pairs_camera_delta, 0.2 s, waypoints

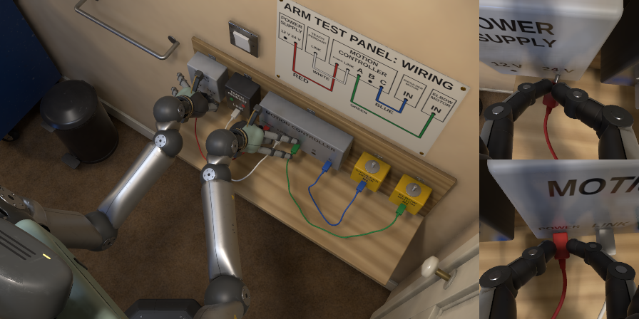R 64 -80 1420, 46 -19 87, 82 48 -32, 9, tips 0 -12 144, 23 103 129, 0 15 147, -23 103 129. L -91 -176 1472, 36 -25 90, 85 49 -20, 0, tips 0 2 139, 23 -103 128, 0 -14 147, -23 -103 128. Base. Camera 1395, -5 -42 -91

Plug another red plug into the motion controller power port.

R: position x=+0 y=+0 z=-1 rotation rx=+0.1 ry=+0.1 rz=+0.0 grip=-9 thumb thumb_x=+0 thumb_y=+26 thumb_z=-15 index index_x=+0 index_y=+1 index_z=-2 middle middle_x=+0 middle_y=-42 middle_z=-27 ring ring_x=+0 ring_y=+2 ring_z=-2 | L: position x=+0 y=+0 z=-1 rotation rx=+0.1 ry=+0.0 rz=+0.0 thumb thumb_x=+0 thumb_y=-15 thumb_z=-9 index index_x=+0 index_y=-1 index_z=-1 middle middle_x=+0 middle_y=+38 middle_z=-26 ring ring_x=+0 ring_y=+0 ring_z=+0
